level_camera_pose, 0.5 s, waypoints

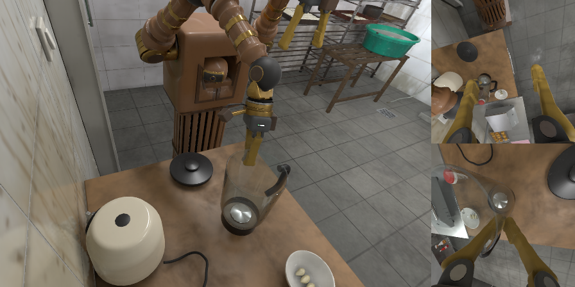R 140 415 402, 1 93 -36, -3 36 93, 3. L 243 183 603, 0 100 0, 90 0 44, 100. Camera 623, 9 68 73, 99 -13 0
R535604351501593464497536593003 L561546401500600500590500544100

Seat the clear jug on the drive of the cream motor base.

R535590351501592462497538592000 L561532401500600500590500544100
